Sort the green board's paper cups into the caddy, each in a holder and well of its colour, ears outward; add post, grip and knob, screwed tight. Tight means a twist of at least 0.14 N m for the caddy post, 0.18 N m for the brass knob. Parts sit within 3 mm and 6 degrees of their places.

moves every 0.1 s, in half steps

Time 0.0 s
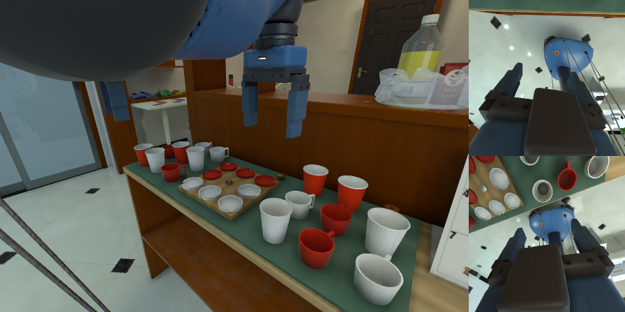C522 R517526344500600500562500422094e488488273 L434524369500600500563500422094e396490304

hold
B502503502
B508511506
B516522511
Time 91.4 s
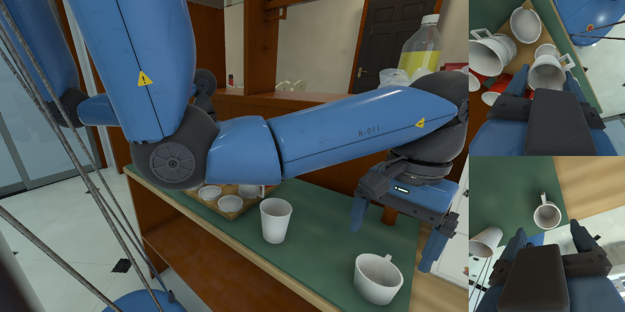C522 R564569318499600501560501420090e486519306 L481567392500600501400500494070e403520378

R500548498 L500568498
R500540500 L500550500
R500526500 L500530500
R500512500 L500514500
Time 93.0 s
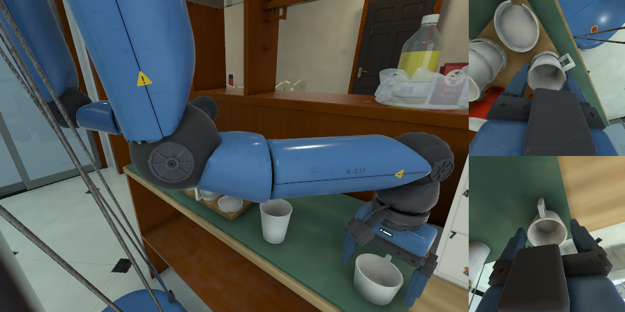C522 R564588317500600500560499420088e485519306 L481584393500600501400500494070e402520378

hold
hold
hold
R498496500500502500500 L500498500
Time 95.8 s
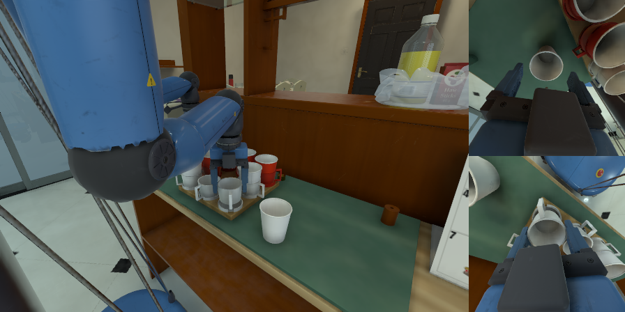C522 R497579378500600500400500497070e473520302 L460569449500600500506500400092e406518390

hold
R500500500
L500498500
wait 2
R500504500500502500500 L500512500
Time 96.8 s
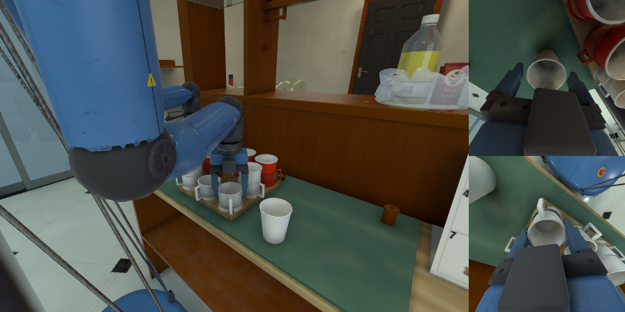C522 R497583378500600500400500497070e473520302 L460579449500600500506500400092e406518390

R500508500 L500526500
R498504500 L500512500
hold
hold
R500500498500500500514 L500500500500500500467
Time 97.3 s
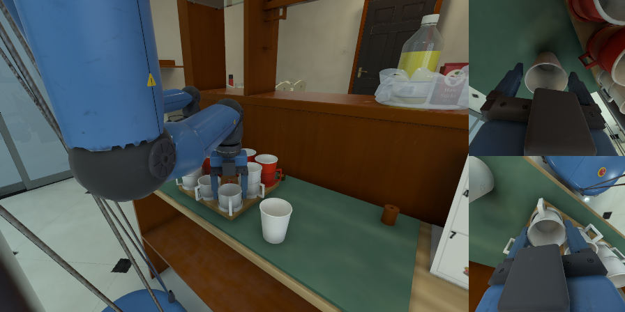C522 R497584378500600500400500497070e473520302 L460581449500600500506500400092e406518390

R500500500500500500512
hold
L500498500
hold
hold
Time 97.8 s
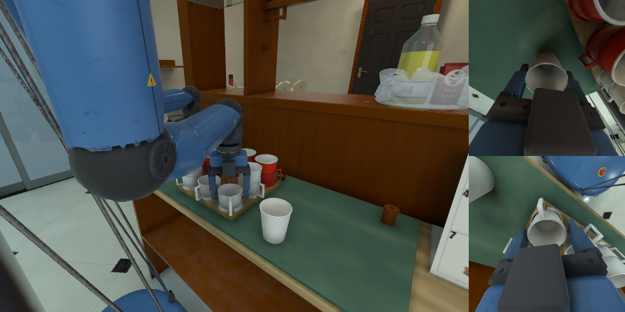C522 R497584378500600500400500497082e473520302 L460581449500600500506500400071e406518390

hold
hold
hold
L500500500500500500503
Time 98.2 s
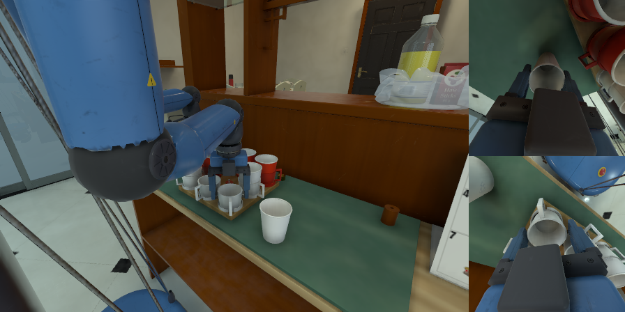C522 R497584378500600500400500497082e473520302 L460581449500600500506500400061e406518390

hold
hold
hold
hold
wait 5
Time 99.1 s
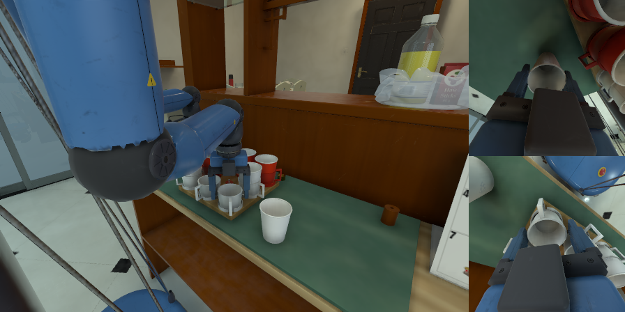C522 R497584378500600500400500497082e473520302 L460581449500600500506500400066e406518390

R500490498 L500488500
R502480498 L500472498498500500500
R502462498 L500448498
R504448496500496500500 L500426498
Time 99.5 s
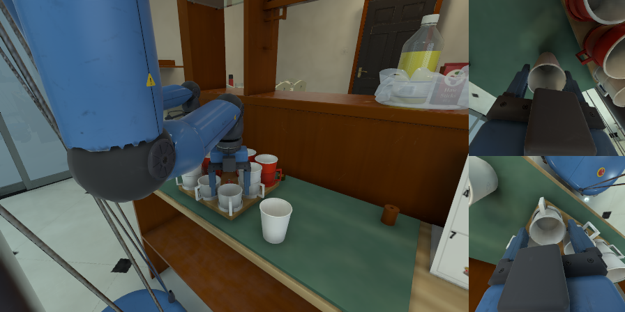C522 R497579378500600500400500497082e473520301 L460575449500600500506500400066e406518390

R511442489500486500500 L502412492
R519444481498476500500 L507408480502500500500
R530456472498462500500 L517420459502500498500
R540472462500450500500 L524440437
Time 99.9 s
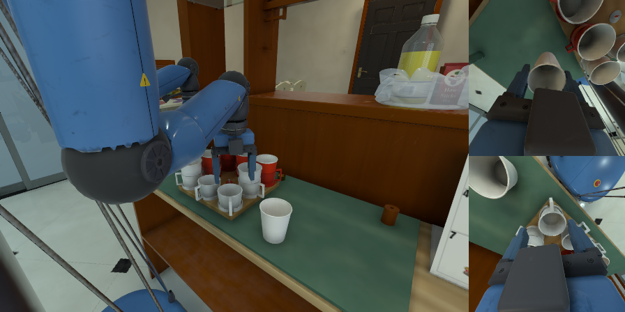C522 R501568374500600500402500479082e472520300 L462556444501600501506501400066e407518389

R549488453500438500500 L531466414500500498500
R553498447500430500500 L539486394500500498500
R555500445500426500500 L541496386500500498500
R555500445498428500510 L541498384
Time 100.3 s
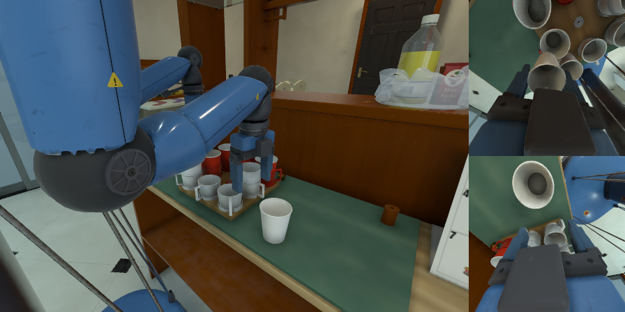C522 R511566364500600500420500439082e469520297 L469551426502600502506502400066e404519383

R551500451498434498500 L541500386498502498500
R545500459500442498500 L539502390496502498500
R534500468500456500500 L534502406
R523500477498470500500 L527502423
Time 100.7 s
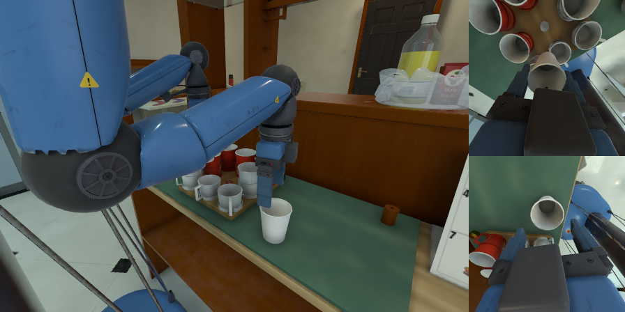C522 R522566354500600500457500410092e467520297 L477551402503600502505501400066e404519379

R515504487498482498500 L517510449
R506508494500492498500 L510522471498500502500
R502510500 L503534486498500506500
R500510500 L500540496498500506500
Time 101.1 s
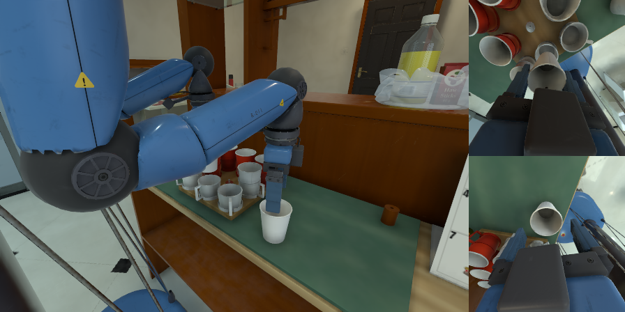C522 R524568351500600500467500405092e466520297 L481556392501600501506501400066e404519378

R500508500 L500536500
R500506500 L500526500
L500514500
hold
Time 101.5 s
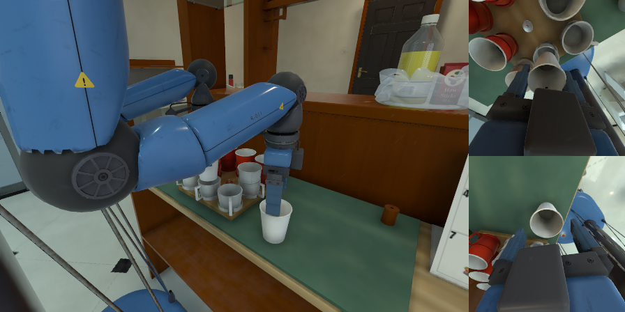C522 R524569351500600500467500405092e466520297 L481562392500600500506500400066e404520378

hold
R500506500 L502510500
R500514500 L504522502
R500526502 L502536502
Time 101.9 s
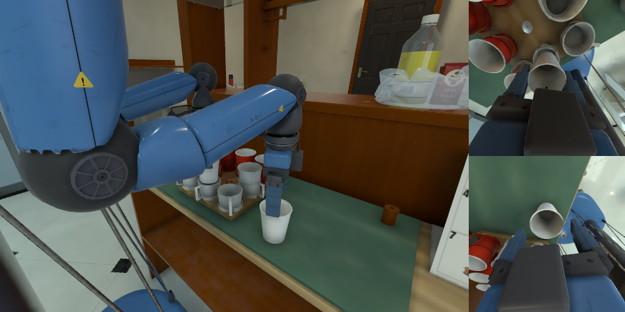C522 R524571351500600500467500406092e466520297 L481564393500600500506500400066e404520378

R500536502 L500546502
R500540500 L500544500
R500538500 L500536500
R500528500 L500524500
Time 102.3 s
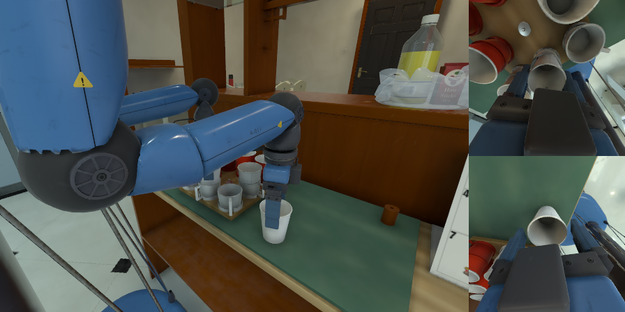C522 R524579352500600500467500406092e466520297 L481574393500600500506500400066e403520378

R500516500 L498514500
R500508500 L500506500
hold
L500500500
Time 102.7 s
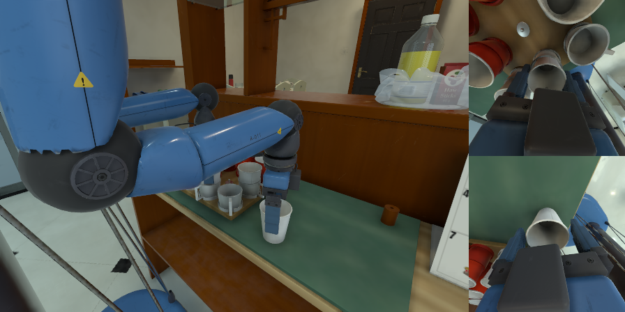C522 R524581352500600500467500406092e466520297 L481576393500600500506500400066e403520378

R500498500500498500467 L500500498500500500520
hold
L500500500
hold
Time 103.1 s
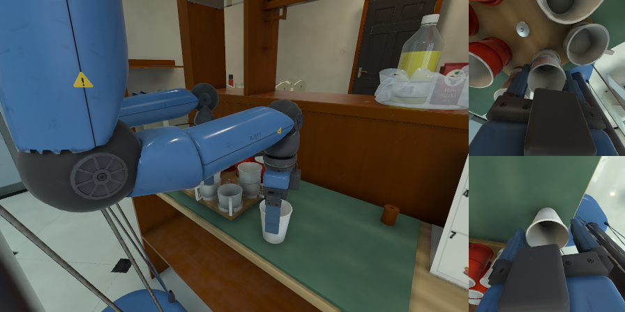C522 R524581352500600500468500405092e466520297 L481576393500600500506500400066e403520378

hold
hold
hold
hold
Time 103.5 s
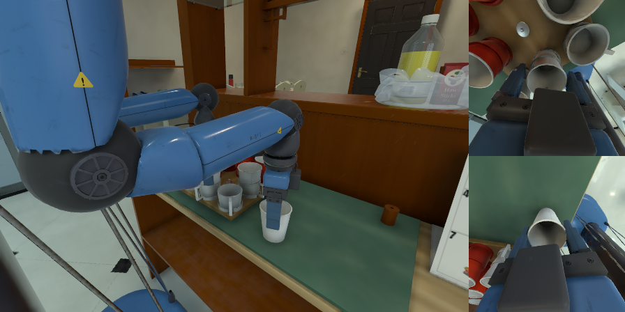C522 R524581352500600500468500405065e466520297 L481576393500600500506500400086e403520378

hold
hold
R500500500500500500504
hold
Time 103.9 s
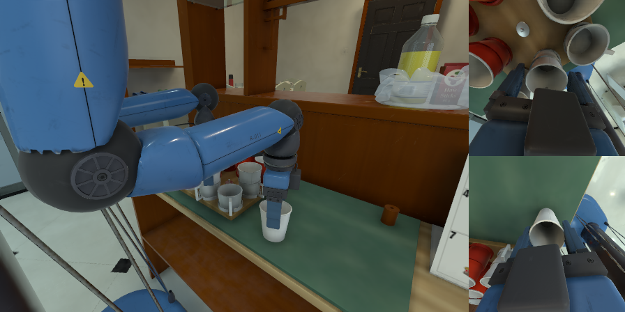C522 R525581352500600500468500405061e466520297 L481576393500600500506500400086e403520378

hold
hold
hold
R500500500500502500497
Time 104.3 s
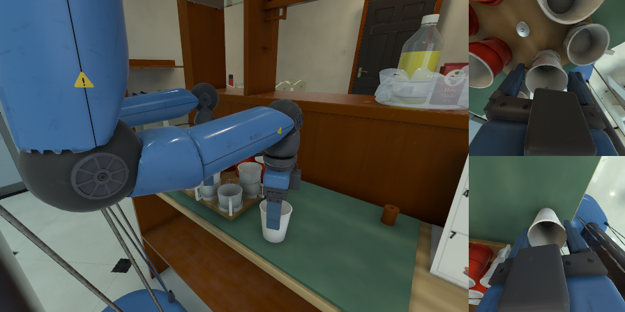C522 R525581352500600500468500405067e466520297 L481576393500600500506500400086e403520378

R500500500500502500509
hold
hold
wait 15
R498496500500498500500 L500486500
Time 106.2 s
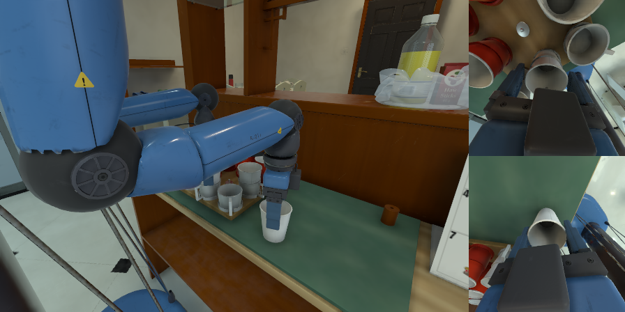C522 R525581352500600500467500405066e466520297 L481575393500600500506500400086e403520378

R498492500 L500470502
R494484504500498502500 L498444506
R487478509500496502500 L495422512500498498500
R483470517500492500500 L490414531500492496500
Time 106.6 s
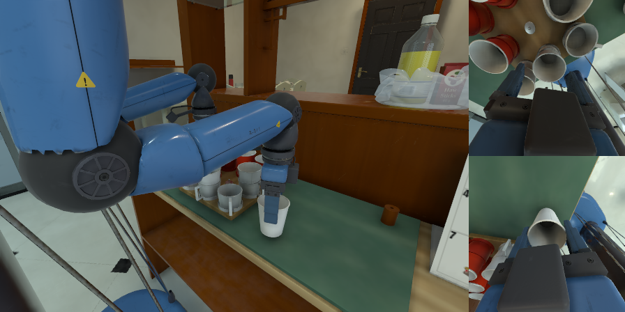C522 R523577353499600500470500405066e466520297 L480562395501600500507500400086e403520378

R479462521500490500500 L483420555500488496500
R472454526500490500500 L473442583502484496500
R468452530500488500500 L466466604502480496500
R462454536500484500500 L461486616502476498500
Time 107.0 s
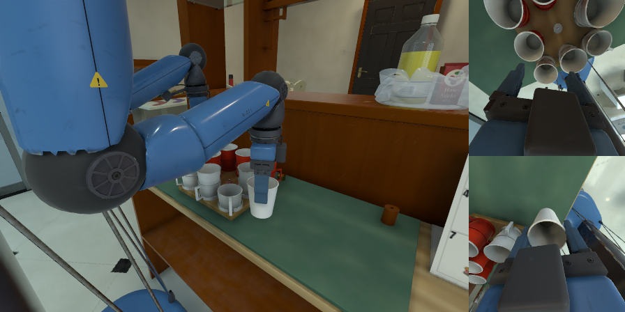C522 R516567359500600500479500402066e468520297 L474551414505600501520500402086e404519381

R458456539500482500500 L459496622502476502500
R455464541500482502500 L456500624500476504500
R455472543500482502500 L457502622500476504470
R457480541500482500500 L457502622500474504500
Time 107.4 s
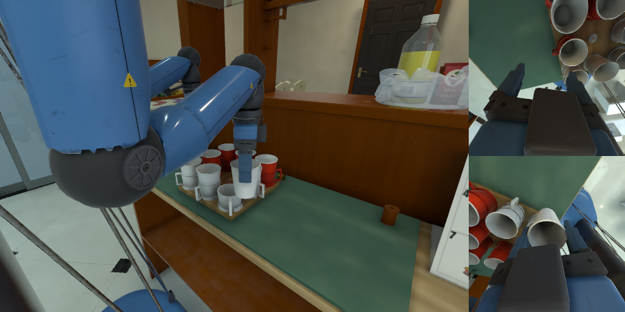C522 R507560369500600500493500400066e471520299 L465551440502600501538500407086e407518388

R460486538502484500500 L456500624500474504500
R466494530500486502500 L456500624500476504500
R472498526500488502500 L457500622500476502500
R477500523500492502500 L457500622500474502500
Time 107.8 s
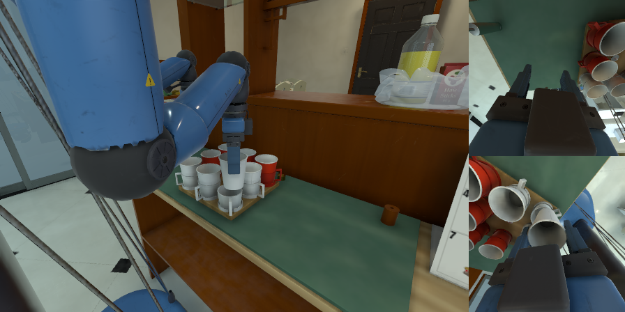C522 R500559375500600500502500400066e473520302 L457551463501600500552499415060e412515401

R481500517500494500500 L456500624500474502500
R487502511502494500500 L456500624502476500500
R492504507 L459500620502476500500
R496504502 L464498604502478500500
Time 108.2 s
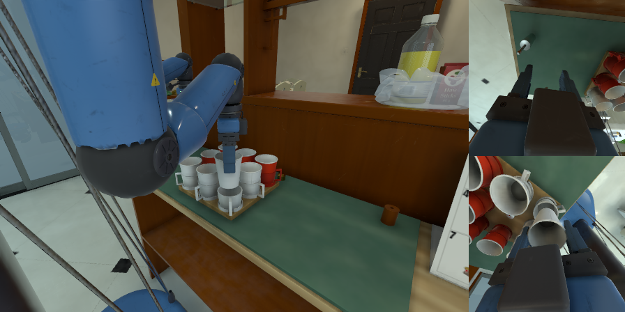C522 R497560377500600500506500400066e473520303 L447551492500600499569499427056e414507419

R500504500 L469500588502482500500
R500506498 L478506561502488500500
R500508498 L486514537502492500500
R500506500 L493528518
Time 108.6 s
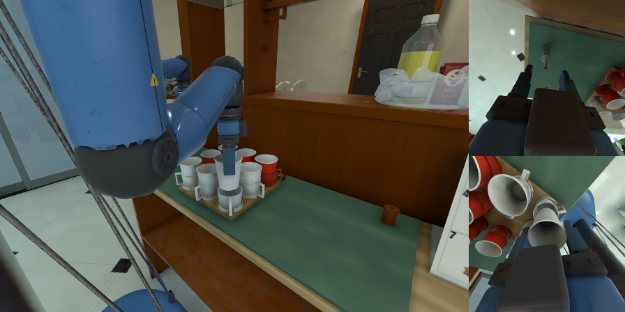C522 R497561377500600500506500400066e473520303 L443553504500600499574499433056e414500429

R500506500 L498536506
L500534500
R500502498 L500526500
L500516500
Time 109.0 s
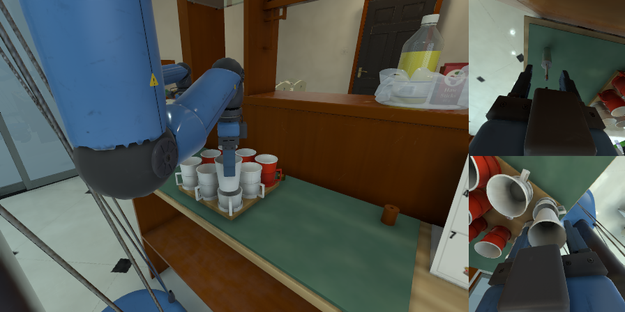C522 R497562377500600500506500400066e473520303 L443560504500600500574500433056e414500430

R500500500
hold
hold
R502510502 L500508500
R504522502 L500520500
